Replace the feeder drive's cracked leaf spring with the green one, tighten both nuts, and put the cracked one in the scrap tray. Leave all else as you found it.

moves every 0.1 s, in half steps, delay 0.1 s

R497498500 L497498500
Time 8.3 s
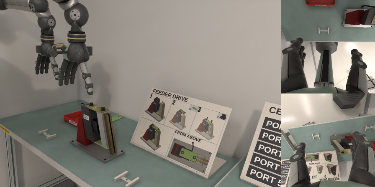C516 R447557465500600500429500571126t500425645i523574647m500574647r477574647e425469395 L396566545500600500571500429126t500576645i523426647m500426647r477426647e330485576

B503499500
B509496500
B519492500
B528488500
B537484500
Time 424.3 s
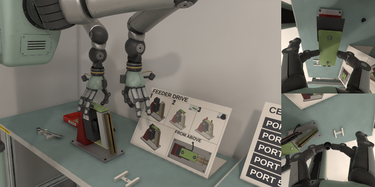C516 R495582489500600500558500418014t500482629i523579645m500514631r477578645e524477430 L456596522500600500566500575042t500532630i523422645m500472631r477422645e424490578

L497504500
L497504500
L496504499
hold
L496502499
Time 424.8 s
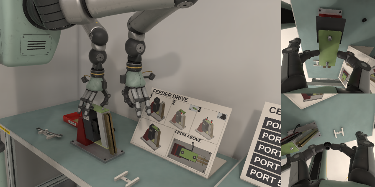C516 R495582489500600500558500418014t500482629i523579645m500514631r477578645e524477430 L456597522500600500566500575042t500532630i523422645m500472631r477422645e424491578

L497498500
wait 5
Lt500495499m500507498
Lt500499500m500501500
Lt500501500m500499500
hold
Lt500502500m500498500
Lt500503500i500492496m500497500r500492496
Lt500505503i500486492m500494504r500486492
Lt500504503i500483489r500486492
Li500484489r500487491
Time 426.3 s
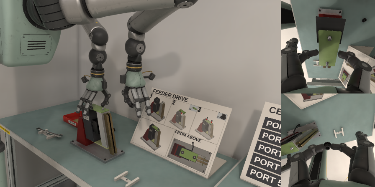C516 R495582489500600500558500418014t500482629i523579645m500514631r477578645e524477430 L456597522500600500566500575050t500535631i523413641m500467633r477413641e424491578

Li500488491r500488492
L496500499i500492494r500490493
Lr500493495
L497498500
L497494500
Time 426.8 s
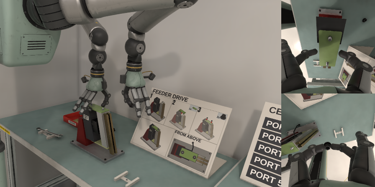C516 R495582489500600500558500418014t500482629i523579645m500514631r477578645e524477430 L455597522500600500566500575055t500537633i523398629m500465635r477398630e424491578

L498490499
L498486499
L498480499
L497472500
L497468500
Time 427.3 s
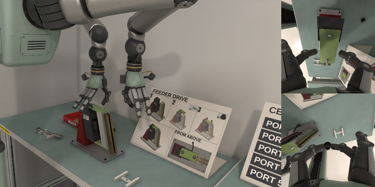C516 R495582489500600500558500418014t500482629i523579645m500514631r477578645e524477430 L456594522500600500566500575054t500537633i523398630m500465635r477398630e424490578

L497466500
L496472499
L497484500
hold
L497498500
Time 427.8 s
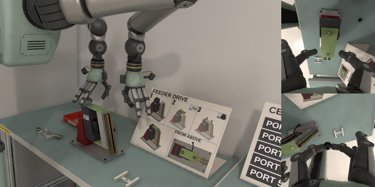C516 R495582489500600500558500418014t500482629i523579645m500514631r477578645e524477430 L456587522500600500566500575054t500537633i523398630m500465635r477398630e423485579

hold
L499498502t500497496m500503496
R494498501500496500500 L499498504501498498500t500493496m500507496
R492498504500492500500 L500496513t500490497m500509497
R489500507500488500500 L503494525500496500500t500490499m500511499
R487500510500484500500 L506494538500494500500m500506499
R485500513500478500500 L508494552500492500500t500495500m500506500
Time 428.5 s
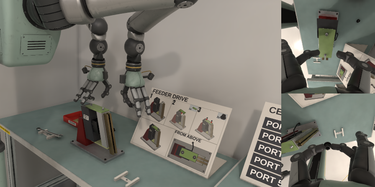C516 R494582489500600500562500422014t500482629i523579645m500514631r477578645e524477432 L457587525500600501564500576038t500529629i523398630m500473631r477398630e421485581

R482502514500474500500 L510496559500490500500m500501499
R479504514500472500500 L511496557498488499500t500497499i500501501m500504498r500501501
R479502514500472500500 L513498555500488497500t500501500i500500499m500502500r500500499
R480502512500472500500 L511500557501486498500t500498500
R480500512500472500500 L511504561500484500500t500500499i500500499m500502500r500501500e479498517
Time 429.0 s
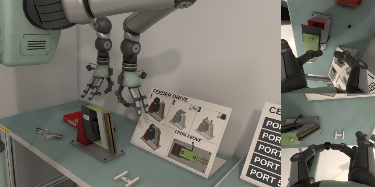C516 R490583493500600500579500438014t500482629i523579645m500514631r477578645e525477438 L460586539501600500557500582027t500524629i523398630m500479630r477398630e414484588

R479500514500472500500 L508510565500482500500t500500499i500497498m500500501r500498498
R478500516501472498500e497492536 L508516565500482500500m500501500
R478500516501472498500 L506524561500482500500t500498500i500497497m500504499r500497497
R477498513500472500500 L508528555501482498500t500498501i500498498m500501500r500496496
R477500513499472502500 L509528550501482498500m500499500
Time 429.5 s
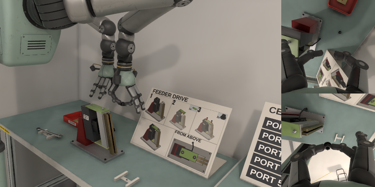C516 R485583497501600500592500461014t500482629i523579645m500514631r477578645e524475447 L463590556500600500543500590025t500524628i523398630m500481630r477402633e408485593

R479500514500472500500 L510526546501484498500r500496496
R479502514500472500500 L509530537500484500500
R478504516500472500500 L509534530500486500500
R479504517500474500500t500506497m500489493 L507538523501490498500
R477502517500472500500 L505546519501494498500
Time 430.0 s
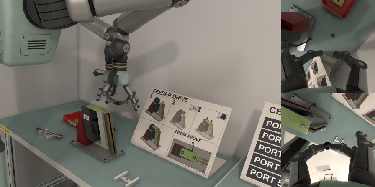C516 R480584501500600500599500487014t500482629i523579645m500514631r477578645e523476455 L466598568500600500528500596024t500522629i523398629m500480630r477402634e407491594

R477500517500472500500 L507554518500494500500r500496496
R478500516500472500500 L508560516500494500500
R478502516500474500500e490496533 L506562512501494498500
R477502517502474501500 L505562509501494498500
R475500519501472498500t500508496m500489494 L504558508501494498500r500496497e515538481
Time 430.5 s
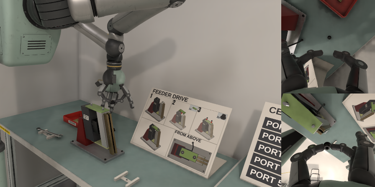C516 R475585506500600500599500513014t500482630i523579645m500514630r477578645e521475464 L469614573500600500523500597024t500522629i523398629m500480631r477403634e409502592

R474500520501472498500 L504556505500494500500
R474504520500472500500 L499558502498496499500
R475508519500472500500 L495558496498498499500r500496496
R474506520500472500500 L496556499498498499500
R475506519500474500500 L497552500r500496497
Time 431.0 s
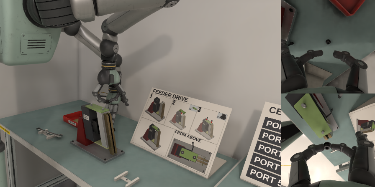C516 R468586511500600500592500539014t500482630i523579645m500514630r477578645e518475474 L470630574500600499518501598024t500522629i523398629m500480631r477400632e412513588

R478510516500478500500 L498544499498498499500
R481512511500484500500 L498532499
R488512509500490500500 L498522499r500499499
R494508505502494501500 L500512497500500500500
Rm500490495
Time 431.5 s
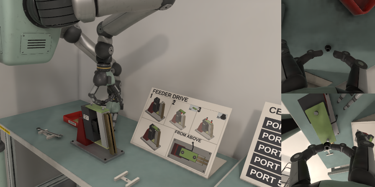C516 R463589516500600500584500555014t500482630i523579645m500514630r477578645e515477482 L470641574500600498517502599024t500522629i523398629m500480631r477397629e413521583

L498498499
hold
hold
hold
hold
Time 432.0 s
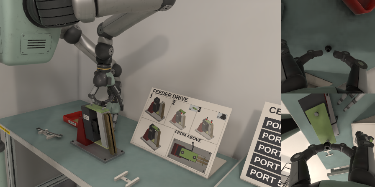C516 R463590516500600501583500556014t500482630i523579645m500514631r477578645e515478482 L470642574500600498517502599024t500522629i523398629m500480631r477398629e413521583

hold
hold
hold
R500500497 L498498499
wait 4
R497502498
R497506498t500507495m500491495
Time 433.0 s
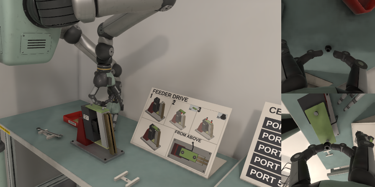C516 R464590516499600501583500556014t500482630i523579645m500514631r477578645e515478481 L470642574500600498517502599024t500522629i523398629m500480631r477398629e413521583

R498508499
R500506500
R500504500
R499504502
R497504500t500507495m500489495
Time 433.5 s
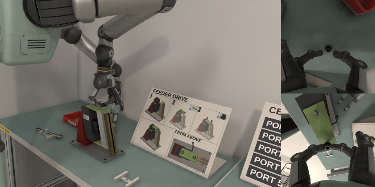C516 R464592516499600500583500556014t500482630i523579645m500514631r477578645e515480482 L470642574500600498517502599024t500522629i523398629m500480631r477398629e413521583

R497504500
R497504500 L498498499
hold
R498502499
R498504499
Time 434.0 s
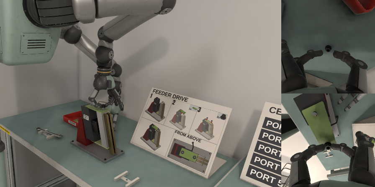C516 R464593516499600501583500556014t500483629i523579645m500515631r477578645e515481482 L470642574500600498517502599024t500522629i523398629m500480631r477398629e413521583

R497504498
R497504498
R498498499t500506497m500487493
R498498499
hold
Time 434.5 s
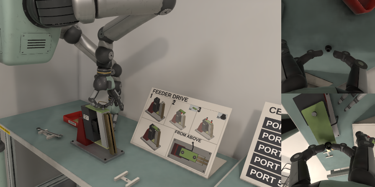C516 R464594516500600501583500556014t500483628i523579645m500515632r477578645e515481482 L470642574500600498517502599024t500522629i523398629m500480631r477398629e413521583

hold
hold
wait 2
R497498498
R496498495
R496498495
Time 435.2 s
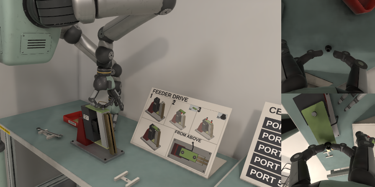C516 R463594516499600500583500556014t500483628i523579645m500515632r477578645e515481482 L470642574500600498517502599024t500522629i523398629m500480631r477398629e413521583

R496498495
hold
R497500498498500499500
Rt500506498m500488493
hold
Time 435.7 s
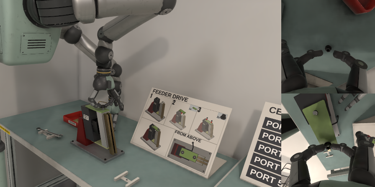C516 R463594515500600500583500556014t500483629i523579645m500515632r477578645e515481483 L470642574500600498517502599024t500522629i523398629m500480631r477398629e413521583

hold
hold
Rm500489493
hold
Rt500506497
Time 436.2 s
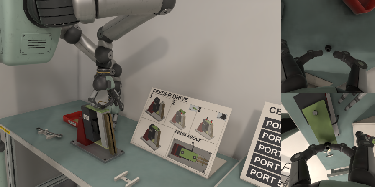C516 R463594515500600500583500556014t500483630i523579645m500514631r477578645e515481483 L470642574500600498517502599024t500522629i523398629m500480631r477398629e413521583

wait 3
Rt500507496
R497500498
hold
Rm500488494
hold
R497502498
hold
R497500498
hold
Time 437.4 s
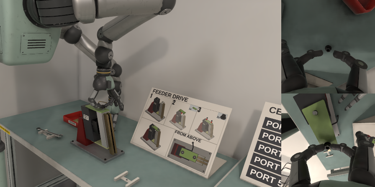C516 R463594515500600500583500556014t500482630i523579645m500514630r477578645e515481483 L470642574500600498517502599024t500522629i523398629m500480631r477398629e413521583

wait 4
R498500499500506500500
R498500499500516500500
R498500499500530500500
R500502497500540500500
R498500496501546498500
